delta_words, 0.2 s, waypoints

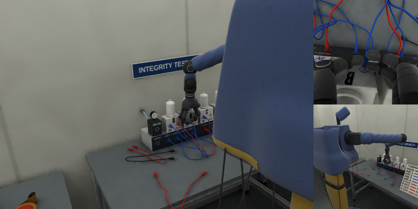R 172 654 1510, -3 100 3, -87 -1 -50, 4, tips 0 -15 159, 15 10 159, -15 13 161. Base. Camera 799, -2 32 95, 100 6 0

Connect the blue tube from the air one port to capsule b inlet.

R left 1 up 1 away 1 tipaway 0 close 4t500518488i500487493m500483490 B500500500
